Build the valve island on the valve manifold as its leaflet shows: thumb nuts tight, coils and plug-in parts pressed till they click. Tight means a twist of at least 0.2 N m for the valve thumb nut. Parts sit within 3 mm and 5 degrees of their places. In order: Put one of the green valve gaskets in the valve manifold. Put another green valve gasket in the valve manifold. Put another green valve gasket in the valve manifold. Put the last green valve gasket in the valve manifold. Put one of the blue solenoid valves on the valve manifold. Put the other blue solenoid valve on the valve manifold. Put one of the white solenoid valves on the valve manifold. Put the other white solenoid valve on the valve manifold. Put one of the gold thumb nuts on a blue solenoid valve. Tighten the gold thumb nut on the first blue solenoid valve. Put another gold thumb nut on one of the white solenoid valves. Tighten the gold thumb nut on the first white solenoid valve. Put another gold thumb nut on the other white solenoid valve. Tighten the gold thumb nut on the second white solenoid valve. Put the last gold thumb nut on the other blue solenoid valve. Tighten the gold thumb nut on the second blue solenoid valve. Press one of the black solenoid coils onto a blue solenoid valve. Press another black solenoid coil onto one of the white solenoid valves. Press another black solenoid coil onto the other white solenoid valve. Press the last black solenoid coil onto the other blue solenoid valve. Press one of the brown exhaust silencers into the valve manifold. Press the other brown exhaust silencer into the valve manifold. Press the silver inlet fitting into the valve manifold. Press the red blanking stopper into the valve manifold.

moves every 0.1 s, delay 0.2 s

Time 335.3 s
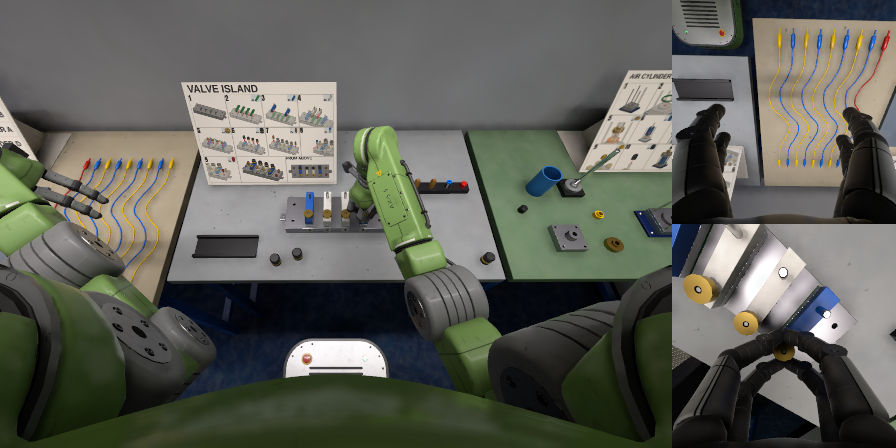C562 R519668346500600499575501566000t519494646i518505647m482506646r482494646e541609272 L355624325500600500400500501126t518574647i518426647m482426647r482574647e411587278 E500562

R501500499500545500500r500531480
R501499499500551500500t499522487i500466477m500466478r500533478
R501499499500553500500t499525484i500463473m500463474r500536474
R501499499500553500500t499528481i500460468m500460469r500539469
R501499498500553500500t500529480i500458466m500459467r500541468
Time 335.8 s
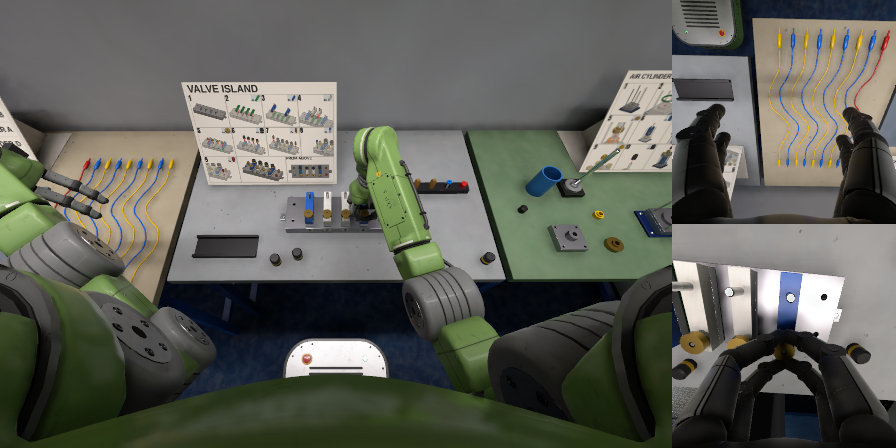C562 R519668346499600499600501502000t519495646i518504646m482505646r482496646e541613272 L355624325500600500400500501126t518574647i518426647m482426647r482574647e411587278 E500562

R501499498500554500500
R500499499500554500500
R501499499500553500500
R501499498500553500500e499505502
R501499499500553500500
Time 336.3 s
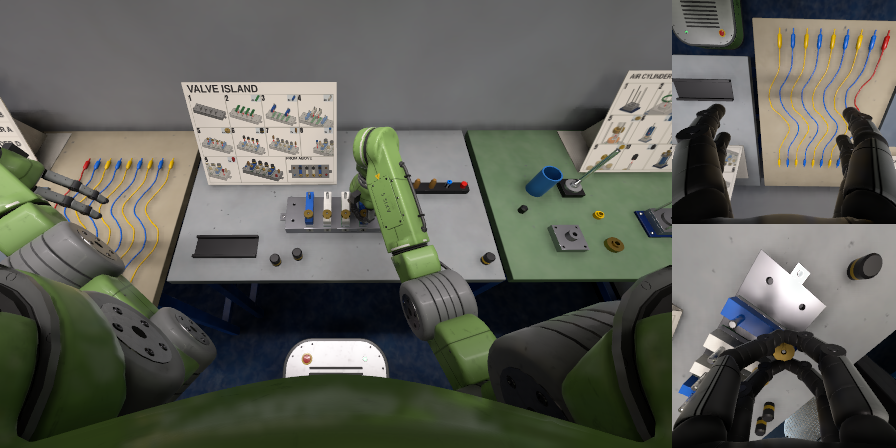C562 R519668346499600500554501416000t519495645i518504646m482505646r482496646e541618273 L355624325500600500400500501126t518574647i518426647m482426647r482574647e411587278 E500562

R501499499500553500500
R501499499500553500500
R501499499500553500500
R501499499500553500500
R501499499500553500500
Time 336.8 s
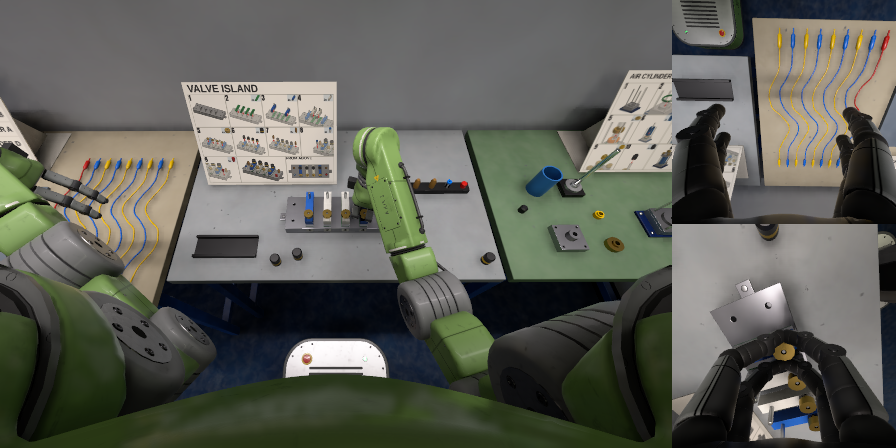C562 R519668346499600501458501409000t519495645i518504646m482505646r482496646e541622273 L355624325500600500400500501126t518574647i518426647m482426647r482574647e412587278 E500562

R501499499500554500500
R501499499500554500500
R501499499500553500500
R501499499500553500500
R502499498500553500500
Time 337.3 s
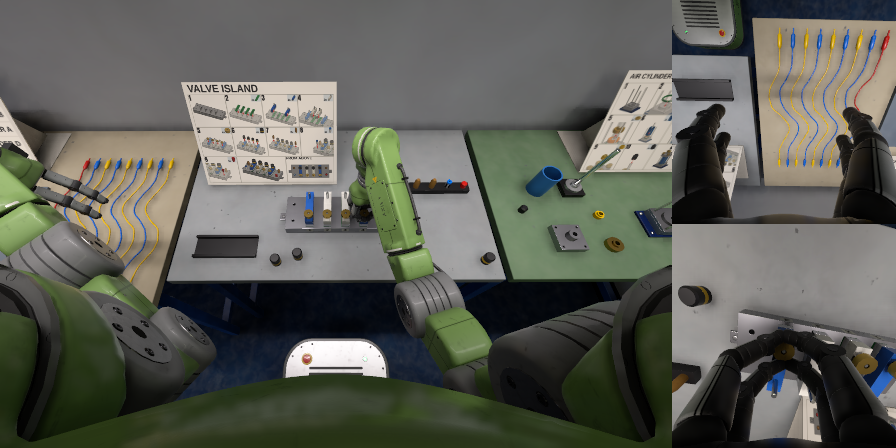C562 R519668346501600501401501488000t519495645i518504646m482505646r482496646e540626275 L355624325500600500400500501126t518574647i518426647m482426647r482574647e412587278 E500562

R502499498500553501500t499524484i500463472m500461472r500537473e500502502
R501499499500553501500t499523485i500464473m500464474r500534475e500498501
R501499498500553500500t499521487i500467477m500467477r500531479
R501499498500553500500t499520488i500470479m500468479r500528481
R501499499500553500500m500468479
